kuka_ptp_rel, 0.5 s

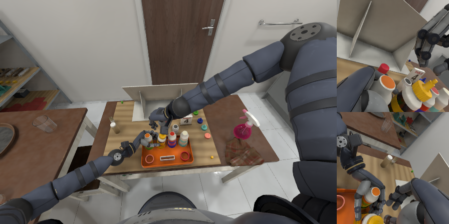R joints 109 20 -132 115 47 -25 68, 449 12 192, 0 -1 -100, 55 84 -1, 16, tips 15 32 124, 24 62 125, 6 63 125, -9 40 64, -21 38 58. L joints 17 42 -61 100 97 2 17, 447 25 87, 1 -93 -36, -100 -1 0, 35, tips 17 -12 125, 21 -63 125, 4 -62 125, -12 -56 122, -27 -62 109. Torso joints 744. Base. Camera 126 -8 701, 63 -6 -77, -9 -100 0

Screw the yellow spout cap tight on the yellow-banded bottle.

R: PTP_REL {A1 7.78, A2 -8.25, A3 -11.95, A4 -4.22, A5 6.08, A6 21.58, A7 -10.33}
R: GRIP(58.1)
R: SET_thumb({thumb_x 0.1, thumb_y -22.3, thumb_z 0.4})
R: SET_index({index_x -0.5, index_y 22.6, index_z 0.0})
R: SET_middle({middle_x -0.3, middle_y 23.1, middle_z 0.3})
R: SET_ring({ring_x -1.0, ring_y -0.1, ring_z 2.3})
R: SET_little({little_x -0.6, little_y 0.1, little_z 2.1})
L: PTP_REL {A1 3.66, A2 0.89, A3 -5.49, A4 0.16, A5 2.65, A6 3.45, A7 -0.40}
L: GRIP(74.6)
L: SET_thumb({thumb_x -1.5, thumb_y 14.1, thumb_z 0.0})
L: SET_index({index_x 0.0, index_y -20.1, index_z 0.1})
L: SET_middle({middle_x -0.1, middle_y -21.6, middle_z 0.2})
L: SET_ring({ring_x 0.0, ring_y -28.1, ring_z 0.0})
L: SET_little({little_x -0.7, little_y -22.7, little_z 1.2})
